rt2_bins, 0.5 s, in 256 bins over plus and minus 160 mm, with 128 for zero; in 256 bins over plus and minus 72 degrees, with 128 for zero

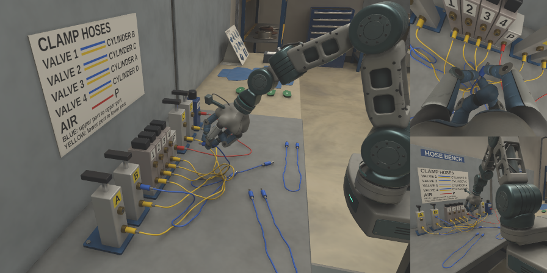R 589 22 144, 55 -2 -84, -40 -88 -24, 3, tips 0 -13 158, 28 0 160, 0 9 157, 23 0 99. Base. Camera 407 831 606, 22 -86 -46, -97 -24 -1

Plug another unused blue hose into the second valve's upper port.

0 173 172 112 100 115 165 255 128 128 128 128 128 128 128 128 128 128 128 128 128 128 128
